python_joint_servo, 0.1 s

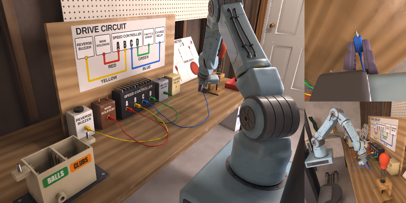R joints 38 45 -10 100 33 14 -38, 495 -431 86, 31 -29 -91, -68 -73 0, 13. Torso joints 531. Camera -63 600 523, 60 -69 -41, -75 -66 0
arm.servo_j([0.658, 0.792, -0.183, 1.745, 0.577, 0.248, -0.667])
arm.gripper.move(0.013)
torso.move(0.531)

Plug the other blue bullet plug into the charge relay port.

arm.servo_j([0.725, 0.836, -0.076, 1.630, 0.460, 0.334, -0.806])
arm.gripper.move(0.000)
